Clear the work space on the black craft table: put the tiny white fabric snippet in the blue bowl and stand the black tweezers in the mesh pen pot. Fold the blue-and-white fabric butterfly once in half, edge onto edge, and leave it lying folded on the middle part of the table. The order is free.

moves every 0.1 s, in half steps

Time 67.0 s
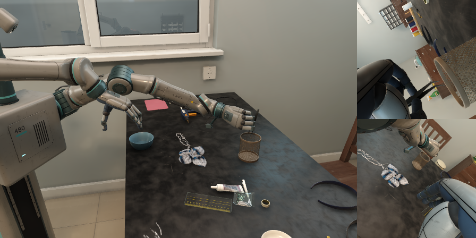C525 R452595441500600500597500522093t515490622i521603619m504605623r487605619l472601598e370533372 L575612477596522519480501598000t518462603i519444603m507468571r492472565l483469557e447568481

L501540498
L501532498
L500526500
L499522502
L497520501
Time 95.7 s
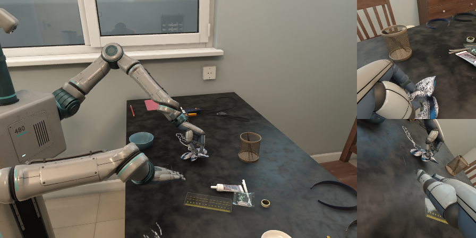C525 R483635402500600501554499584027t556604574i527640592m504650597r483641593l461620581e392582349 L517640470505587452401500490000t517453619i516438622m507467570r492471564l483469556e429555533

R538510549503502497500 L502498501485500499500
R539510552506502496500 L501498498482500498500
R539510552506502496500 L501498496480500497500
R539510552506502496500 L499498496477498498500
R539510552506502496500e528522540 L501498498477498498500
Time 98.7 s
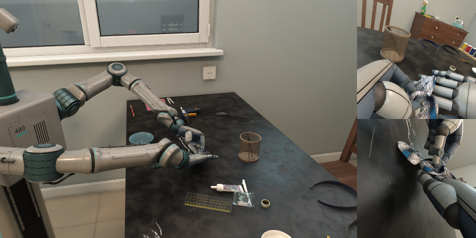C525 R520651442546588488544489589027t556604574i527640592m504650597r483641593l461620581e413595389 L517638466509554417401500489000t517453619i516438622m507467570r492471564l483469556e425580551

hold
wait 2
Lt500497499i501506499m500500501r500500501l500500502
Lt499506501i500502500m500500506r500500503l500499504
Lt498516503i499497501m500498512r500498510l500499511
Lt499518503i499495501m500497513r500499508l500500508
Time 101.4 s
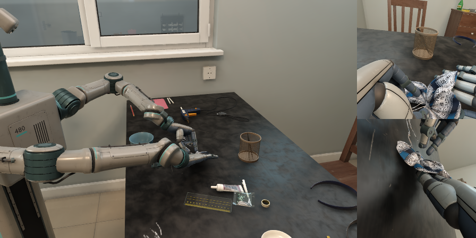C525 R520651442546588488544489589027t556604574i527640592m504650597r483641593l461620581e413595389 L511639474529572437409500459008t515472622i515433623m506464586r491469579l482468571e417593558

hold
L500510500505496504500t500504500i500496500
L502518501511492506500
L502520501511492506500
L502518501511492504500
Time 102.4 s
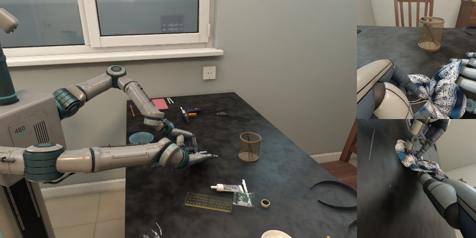C525 R520651442546588488544489589027t556604574i527640592m504650597r483641593l461620581e413595389 L512646475529578445412500453014t515475622i515429623m506464587r491469579l482468571e423583553

hold
hold
Lt500495500i501508499
hold
L500504500
Lt499496500i499501500
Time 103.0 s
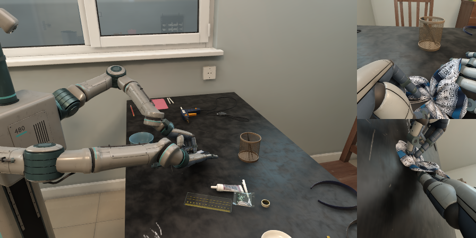C525 R520651442546588488544489589027t556604574i527640592m504650597r483641593l461620581e413595389 L512647475529578445412500453007t516472622i516437622m506464587r491469579l482468571e423583553

Lt499496500
R500502500 L502502501t499496500
Lt498496500i500502500
Lt500489497i502511498m501501499r500501498l501500499
Lt501478491i504522493m501502496r500501496l501501496
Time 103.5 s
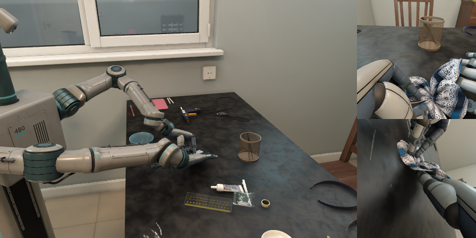C525 R520652442546588488544489589027t556604574i527640592m504650597r483641593l461620581e413595389 L512647475529578445412500453000t516464621i517442621m506464586r491469578l482468570e423583553

Lt502472487i505528489l502501496
Lt501484494i502515494m500502496r500501496l502501496
Lt499493498i500506498m500502496r500501496l502500496
Lt499500501i500501500m500502496r500501496l501501496
L500502500t499500501i500501500m500502496r500501496l501501496
Lm500501496r500501496l500500498
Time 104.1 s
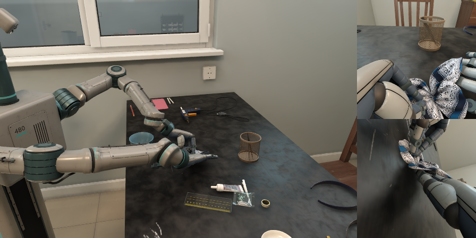C525 R520651442546588488544489589027t556604574i527640592m504650597r483641593l461620581e413595389 L512647475529578445412500453000t516459620i517445621m506467580r492471571l484470562e423583553

Lt499497500i500502499l500499500
Lt499498500r500500498l500499502
Lt499499500m500499500r500499500l500499503
Li500501500m500499501r500499501l500500504
Lt499498500i500502500m500499503r500499502l500500504
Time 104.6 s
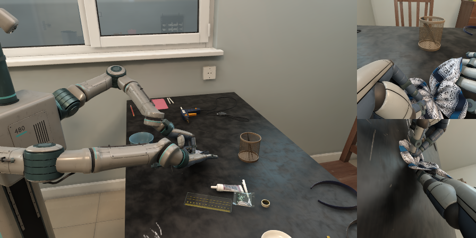C525 R520651442546588488544489589027t556604574i527640592m504650597r483641593l461620581e413595389 L512647475529578445412500453000t516459621i517445621m506466579r492470572l483469564e423583553

Lt500492498i501508498m500500501r500500501
R498498499 Lt500490497i502510497m500501497r500501496l501500498
R496496499498498499500 Lt500492497i502508497m500501496r500501496l501500496
R492492497 Lt500494498i501505498m500501496r500501496
R491490497499498497500 Lt499495499i500504499m501501497r500500497
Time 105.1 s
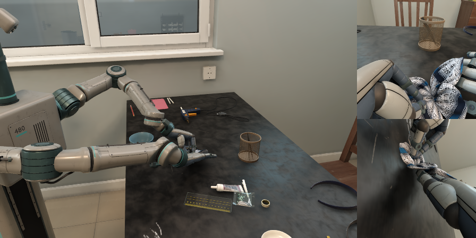C525 R518650442547587487543490590027t556604574i527640592m504650597r483641593l461620581e413593388 L512647475529578445412500453000t517458621i518446620m506466577r492471569l483469561e423583553

R492488497499498497500 Lt499497499i500503499m500501499l500500501
R492492504499496497500 Li500503499m500500502r499499500l500500503
R495492509499496497500 Lt499498500i500502500m500500503r499499502l500500504
R495492513499494497500 Lt499499500m500499504r499499503l500499504
R497492516500494500500 Lm500499504r500500503l500499504
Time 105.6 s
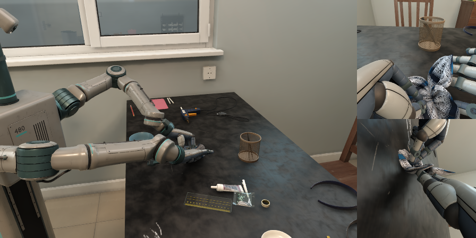C525 R517647444550586489539489591027t556604574i527640592m504650597r483641593l461620581e412590385 L512647475529578445412500453000t516458622i517445621m506466579r491470572l482469564e423583553

R497494516500494500500 Li500501500m500499504r500500502l500499504
R497498516500494500500 Lm500499505r500500502
R498500516500496500500
R499500515500496500500 Ll501500502
R498502512 Lr500500501
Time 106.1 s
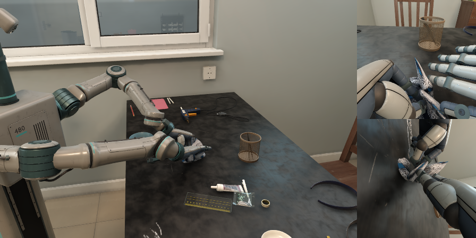C525 R516647448550586491535490593027t556604574i527640592m504650597r483641593l461620581e413591387 L512647475529578445412500453000t517458622i517445621m506465581r491470575l482469567e423583553

R499502510 Lt498500500m500499503
hold
Lm500499503l500499501
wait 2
L500502500t498501500i500499500
L500500500t498505500i499496501r500499500l500500502
L500496500t498509500i499492501m500499502r500499501
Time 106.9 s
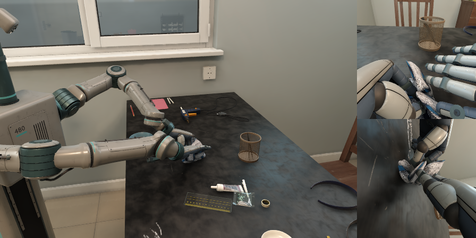C525 R516647449550586491535489593027t556604574i527640592m504650597r483641593l461620581e413591387 L512647475529578445412500453000t517459622i517444621m506465583r492469577l482468569e423583553

L500494500t499510500i499492501m500499503e500506500
L501492498t499507500i499494501m500499503e500502500
L499490502m500500502e497502501
L493486514e479524518
L484486526502500501500e466562530
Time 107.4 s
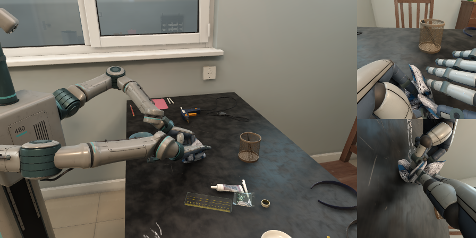C525 R516647449550586491535489593027t556604574i527640592m504650597r483641593l461620581e413591387 L511644476530579446412500453004t515469622i515435623m506464587r492468578l482468570e421586555

R499502504499498502500 L479484535503500503500
R498504506501498503500 L474482542505500504500
R497506508503500503500 L469476544511500506500
R495506509502500505500 L465474551514500507500
R495508509 L466478547514502507500
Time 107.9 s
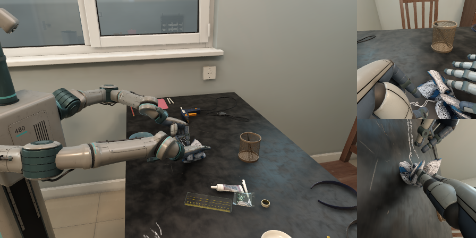C525 R515648451548588492534489593027t556604574i527640592m504650597r483641593l461620581e413592388 L503638488526583452412500452004t515469622i515435623m506464587r492468578l482468570e407610561

R497510509502500505500 L474484537511502506500
R497512508504500508500 L487492519507500505500
R497512508501498509500 L496498505
R498512506502498507500
R498514506502500505500
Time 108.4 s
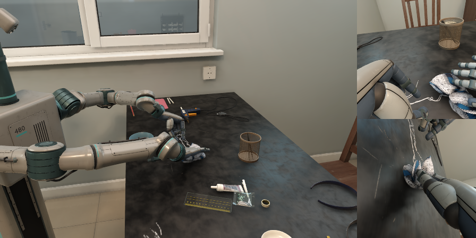C525 R514651453542591495534490593027t556604574i527640592m504650597r483641593l461620581e413595392 L500636493524587456412500453004t515469622i515435623m506464587r492468578l482468570e403613562

R499510504501500503500 L500500500
R499508502501500503500
R499506502501500503500
hold
hold
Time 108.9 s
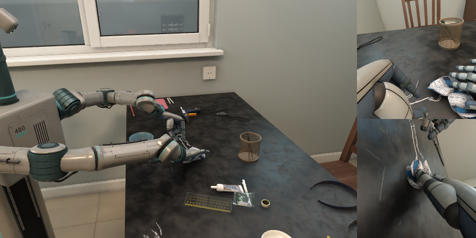C525 R513653454540592496535489593027t556604574i527640592m504650597r483641593l461620581e414597393 L500636493523587456412500453004t515469622i515435623m506464587r492468578l482468570e404613562

hold
R501502498
R503504499
R502506501
R499508502
R500508500
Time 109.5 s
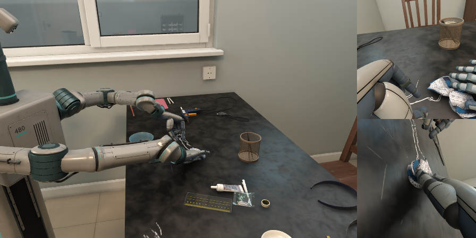C525 R514654454540592496535489593027t556604574i527640592m504650597r483641593l461620581e414598393 L500636493524587456412500453004t515469622i515435623m506464587r492468578l482468570e404613562

R500506500
R500504500
hold
hold
hold
R500498500
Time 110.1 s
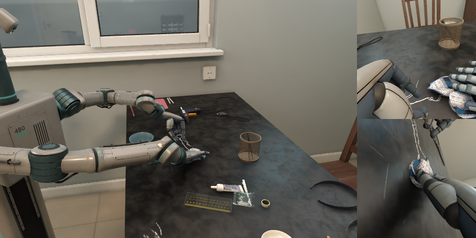C525 R514655454540592496535489593026t555604574i527640592m504650597r483641593l461620581e414598393 L500636493524587456412500453004t515469622i515435623m506464587r492468578l482468570e404613562

R500494500
R501490498
R501486498
R501486498
R503486499
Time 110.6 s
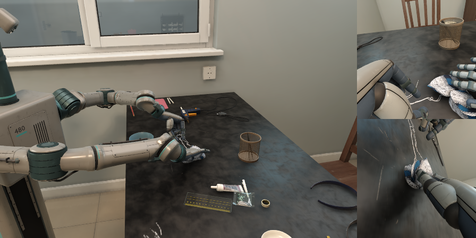C525 R514652453540591496534489593027t555604574i527640592m504650597r483641593l461620581e414596393 L500636493524587456412500453004t515469622i515435623m506464587r492468578l482468570e404613562

R503486497
R503488497
R501488498
R501490498
R501494498
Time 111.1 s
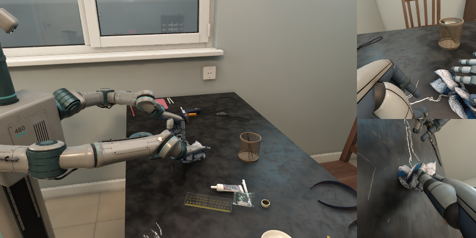C525 R514649453540591496535489593027t555604574i527640592m504650597r483641593l461620581e414595393 L500636493524587456412500453004t515469622i515435623m506464587r492468578l482468570e404613562

hold
hold
hold
R499506502 Lt500505500i499496500
R499510504 L503502497498500499500
R499514504 L516506480496500499500
